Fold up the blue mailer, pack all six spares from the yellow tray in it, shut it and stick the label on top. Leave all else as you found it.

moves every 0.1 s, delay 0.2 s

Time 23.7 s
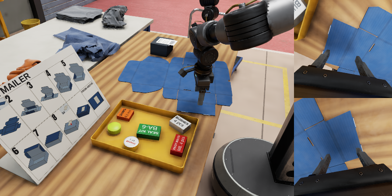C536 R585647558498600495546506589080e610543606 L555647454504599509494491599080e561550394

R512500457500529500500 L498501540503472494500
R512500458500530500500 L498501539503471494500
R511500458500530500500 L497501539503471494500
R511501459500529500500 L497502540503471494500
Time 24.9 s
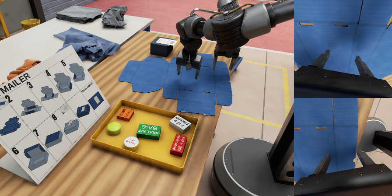C536 R598648511494600500600506495080e591555568 L550649499508596528406497535080e564563424

Re497498491
hold
hold
hold
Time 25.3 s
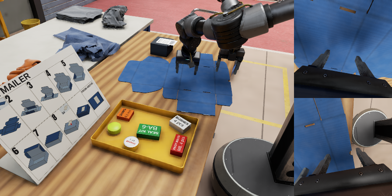C536 R600648505494600501598506479080e588554557 L550649505506595530402500520080e566565430

R503502512 L500502499
R506504525 L499505499
R508508537 L500508499
R507512538 L500509500
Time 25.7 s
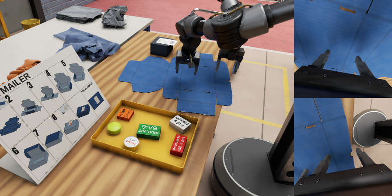C536 R601648507494600501598506480080e589554558 L550649505506595530402500521080e566565430

R503516526 L500510500
R500517511 L499511499501500500500
R498515501 L500510498
R497512499 L500509497
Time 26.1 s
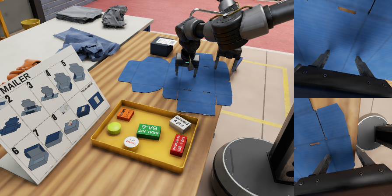C536 R603654520494600501598506480080e593557572 L550653505506595530402500521080e567566431

R493507500 L500508499
R489503502e499496501 L501508501
R487502502
R487500502
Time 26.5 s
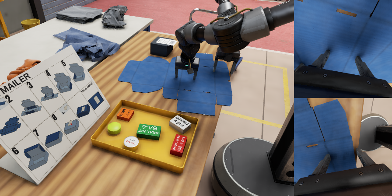C536 R602657520496600501598504480081e595560573 L549656504506595531402500521080e568568431

R491497501
R492493501
R496493499
R499497498 L501506501500500500500
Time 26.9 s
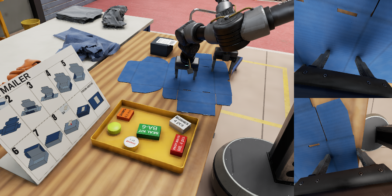C536 R600656520496600501598505480081e594557573 L549656505506595530402500521080e568568432

R502501498
R505504499
R505505500
R503506501
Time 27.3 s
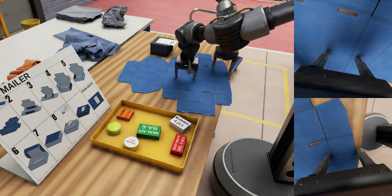C536 R600656520494600501598506480080e594557573 L549656505506595530402500521079e568568432

R497504501
R493502502
R491501502
R491500502500500502500
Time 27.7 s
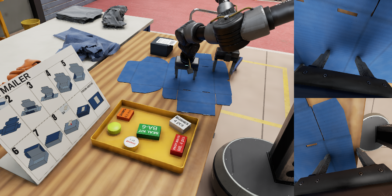C536 R601657519495600501598505480080e595559573 L549656505506595530402500521079e568568432

R493496502501500507500
R496492502503500513500
R496488501504500517500
R497487500504500518500
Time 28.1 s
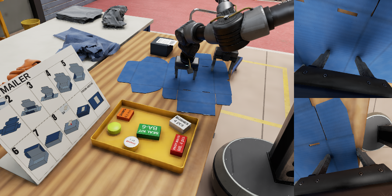C536 R599655520488599503597513480080e594558572 L549656505506595530402500520080e568568432

R496487500503500516500e491498470
R495487500502500514500e488492466
R493486500501500510500
R491484500
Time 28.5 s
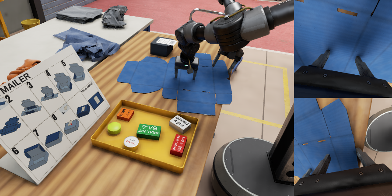C536 R599651521469595507593532481081e592559565 L549656505506595530402500520080e568568432

R488481501497501501500
R484480503494501497500
R480482505490500495500
R476485507488500494500
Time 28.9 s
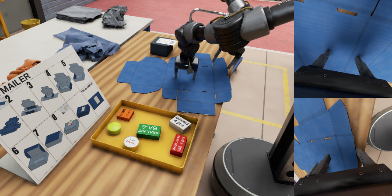C536 R597645521465593505591536480081e589554560 L549656505506595530402500520079e568568432

R472487507487500495500
R469489507487499496500
R467493506487499498500
R465498507487499500500e525498539
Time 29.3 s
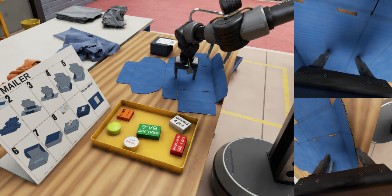C536 R589640523473596491594524476080e595547583 L549656505506595531402500520079e568568432

R465504508486500501500
R465508509486500501500
R469513508490499500500
R472517507495498499500
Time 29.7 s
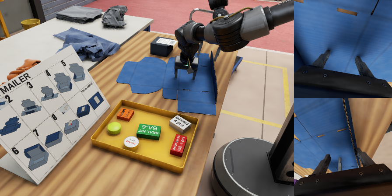C536 R575640526476593471595517473080e606547600 L549656505506595531402500520079e568568432

R477520505498498497500
R481520503499499497500
R486519503499499497500
R487521503
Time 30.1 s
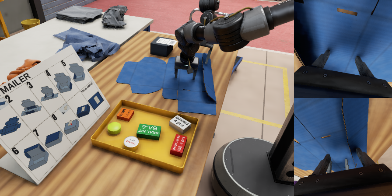C536 R568645527480592466596511475081e607550600 L549656505506595531402500520079e568568432

R488524504501500501500
R491524503
R492523503
hold
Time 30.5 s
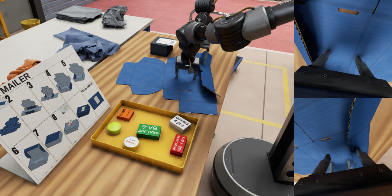C536 R565648528486592464597505476081e605551596 L550656505506595531402500521079e568568432

hold
R495517502
R503505504505500505500e503500504
R513487507507500505500e502486510
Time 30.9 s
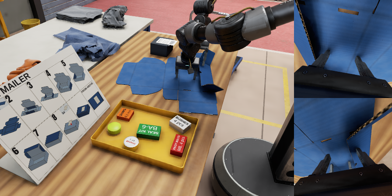C536 R564650528486592464597506476080e605553595 L550656505506595531402500521079e568568432

R526472509510497505500e501475513
R535463509512492504500e498468511
R540467508513479504500e495469505
R542476506515467504500e490473496
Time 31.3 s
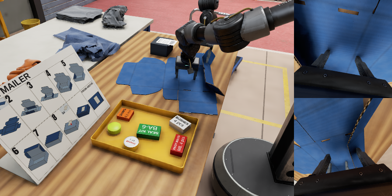C536 R571643530483595473597512479080e605548598 L550656505506595531402500521080e568568432

R543485505516460503500e487479490
R544488506516458503500e485481486
R543492512515458502500
R541495517514457501500 L499506500
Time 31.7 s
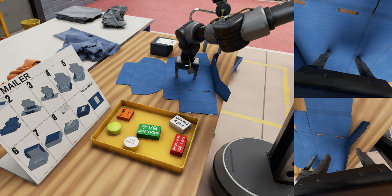C536 R588634533486598485595517524080e602537598 L550656505506595530402500520080e568568432

R537500522513457500500
R533505525512457500500
R528514525510460499500
R523523522509464499500
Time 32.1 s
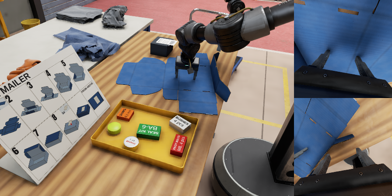C536 R606632541489599497559508580080e599534595 L550656505506595530402500520080e568568432

R513532514506472499500
R505534506504481500500
R500524501501491500500
hold
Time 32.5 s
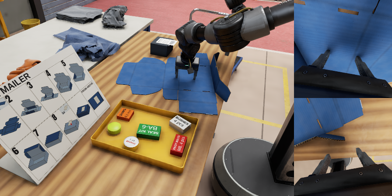C536 R612641546490599502526500597080e602541597 L550656505506595530402500520080e568568432

hold
R499500500500500500500
hold
R500501499 L500506499
R502501497500501500500 L502507498500501500500
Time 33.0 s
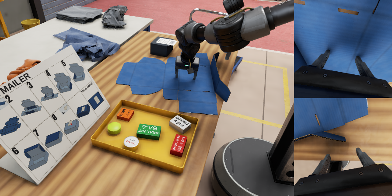C536 R612646546490599502520500598080e604547598 L550656505506595530402500520080e568568432

R505501494500502500500 L505507497500502500500
R508501492500502500500 L508507495
R510501491500502500500 L510507494499503500500
R510501491500502500500 L511507493499503500500
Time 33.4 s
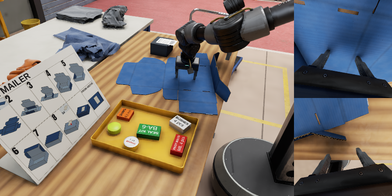C536 R613646545490599502522500598080e603547596 L550656505506595531402500521080e568568431

R508501493 L509507494
hold
hold
R499500500
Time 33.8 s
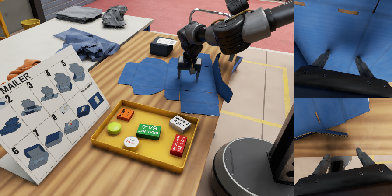C536 R617646542490599503524500597080e601550592 L553656503507595531403500524079e568569428

hold
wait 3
R499500499
hold
hold
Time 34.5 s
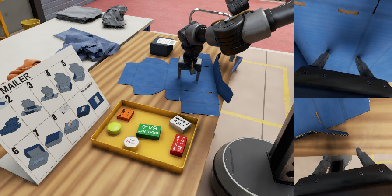C536 R617646542490599503524500597080e601550591 L553656503507595531403500524079e568569428

hold
R480511520500495499500
R462521540500491499500
R459522544500492500500 L502506497499501500500
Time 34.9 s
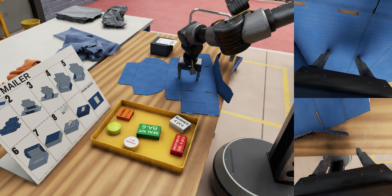C536 R617646542490599502523500597080e600550591 L553656503507595531403500524080e568569428

R470516531
R474508518
R471503512500500499500e499491503
R467500507499500497500
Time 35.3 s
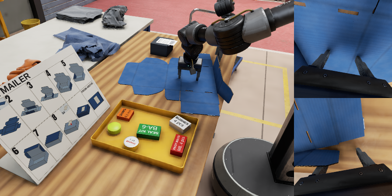C536 R603654556490600502515500599080e612549605 L553656503507595530403500524080e568569428

R467500502499500496500
R468500493499500495500
R469500484499500495500
R472499475500500495500
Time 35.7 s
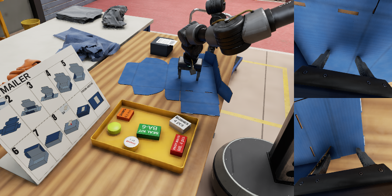C536 R591654559494600501514500599080e610546604 L553656503507595531403500524080e568569428

R479499469500501495500
R489500466500501495500
R498501467499500495500
R507500468499500495500
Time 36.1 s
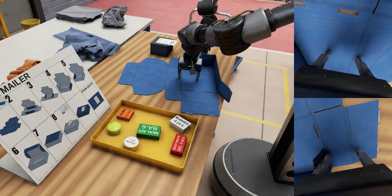C536 R581654549501600500515500599080e601546594 L553656503507595531403500524080e568569428

R515500469499500495500
R517501476499500495500
R513501484
R496500495500500500500e496498493 L499495494497501502500
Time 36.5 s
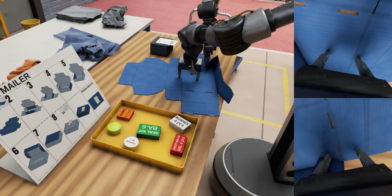C536 R585654536508600499515500599080e596549584 L553656503507595531403500524080e568569428

R479499500501500504500 L496482488495503504500
R463498504501500507500 L498469482494512506500e485475490
R458499504501500508500 L505466475493525508500
R458501505 L513470471493535509500
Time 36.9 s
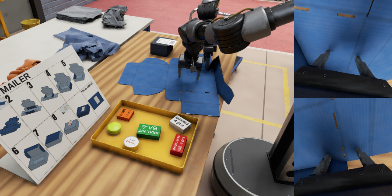C536 R579654534505600499515500599080e594548580 L552650499505597525405497530080e565564426

R463504504 L518476471493541509500
R476507503500500501500 L519479470493544509500e489472490
R490509500 L518480470493544508500e488464493
R499509500 L520481469493543508500e490466495
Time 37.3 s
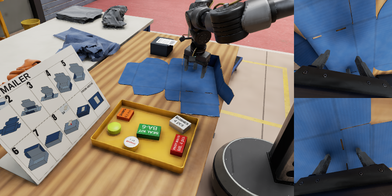C536 R566655536501600500515500599080e592548577 L558641489503599516428491569080e561556421

R501507500 L525483469493541508500e491465496
R501506501 L534488465494533507500e494474493
L542493459495524505500e496484487
L547497456496519504500e498487493
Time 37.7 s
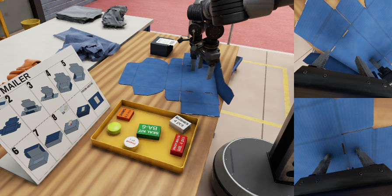C536 R564657536500600500515500599080e592549575 L568633475496600506482493598080e556540417

L547499456496517503500e498490498
L546504458496516503500e499503501
L543512461497514503500e503519503
L529529474498509502500e507533501
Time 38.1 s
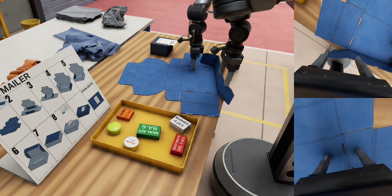C536 R564657536500600500515500599080e592549575 L587632458491600503507498600080e556538415

L513544488
L498546495
L489538493e512532468
L482525490
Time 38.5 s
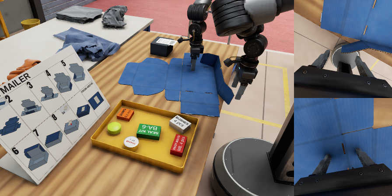C536 R564657536500600500515500599080e592549575 L595644451489599502515500599080e558548415

L478515488
L473508490500500499500
L468504493
L465501500500500497500
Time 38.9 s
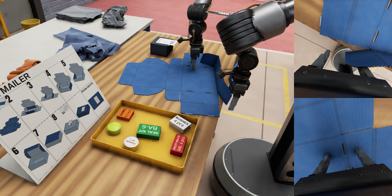C536 R564657536500600500515500599080e592549575 L587654446490599501515500599080e562556400

L466500506500500496500
L469499516500500495500
L473500524499500495500
L480500532499500495500
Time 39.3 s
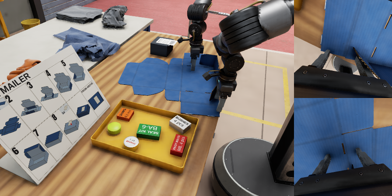C536 R564657536500600500515500599080e592549575 L574654448495600501515500599080e561552398

L487500536499500495500
L497499535499499495500
L504499532499499495500
L514499529499500494500e500501529
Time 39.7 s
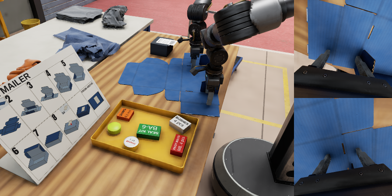C536 R564657536500600500515500599080e592549575 L568654461502600500515500599080e559552410

L522500526500500494500e502504527
L522500519500500496500
L516500512500500497500
L499499507500500500500
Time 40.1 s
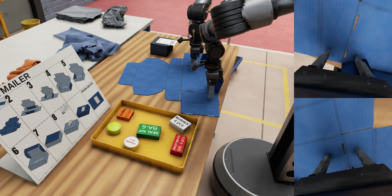C536 R564657536500600500515500599080e592549575 L574654470509600499515500599080e560553419

L480499506500500503500
L460497506501500506500
L446495507501500508500
R495496505 L441494499502500507500
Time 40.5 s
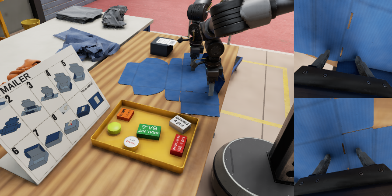C536 R564657536500600500515500599080e592549575 L572653473507600499515500599080e560553422

R487483510 L442493490503500505500
R473477524499500502500 L445492481504500503500
R463481536497500504500 L448490478504500503500
R461488541496500504500 L456491479504500503500
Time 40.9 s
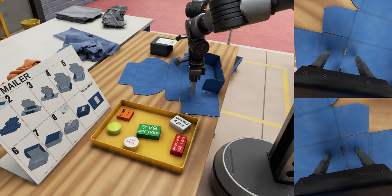C536 R559652540499600500515501599080e592545577 L547650471499600503515497599080e558548419

R465492537496500504500 L465493484
R478496525 L478496491502500501500e498493495
L491499496
hold
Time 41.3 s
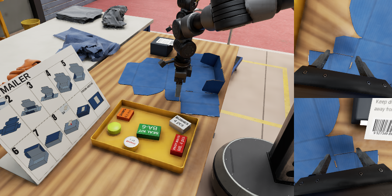C536 R546648553495600495515506599080e593543582 L533648465496600506515494599080e557545414

R500499499
hold
R500500500 L500500500
hold
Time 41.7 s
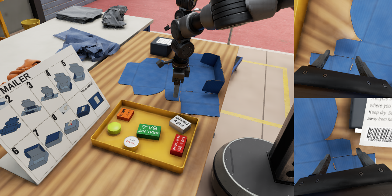C536 R545648555494600495515506599080e593543582 L532648464496600507515493599080e557544413

hold
R501501500
hold
R501500500
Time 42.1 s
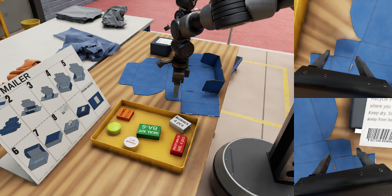C536 R545648555495600495515506599080e593543582 L532648464496600507515493599080e557544413

hold
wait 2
R503506496500501500500 L501507500
R505513493 L502514501500501501500
R505518493500501500500 L502519502
